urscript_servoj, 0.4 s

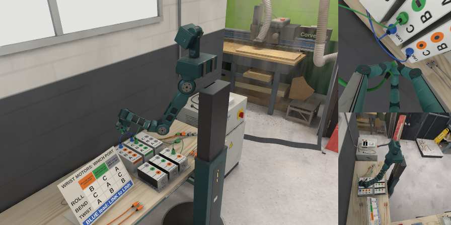R joints -37 21 98 -56 -106 -85, 515 172 245, 42 -1 -91, -27 95 -14, 9, tips 0 -17 151, 0 0 149, -18 10 151. Torso joints 839. Base. Camera -755 1187 1252, 56 -68 -48, -78 -63 -2
servoj([-0.6500, 0.3647, 1.7168, -0.9758, -1.8540, -1.4777])
rq_move(240)
set_thumb([0.000, -0.017, 0.151])
set_index([0.000, 0.000, 0.149])
set_middle([-0.018, 0.010, 0.151])
set_torso([0.839])
set_base([0.000, 0.000, 0.0000])

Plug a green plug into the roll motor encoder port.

servoj([-0.8271, 0.3094, 1.7435, -1.0646, -1.8663, -1.4821])
rq_move(255)
set_thumb([-0.001, 0.003, 0.141])
set_index([-0.003, -0.002, 0.147])
set_middle([0.002, -0.009, 0.135])
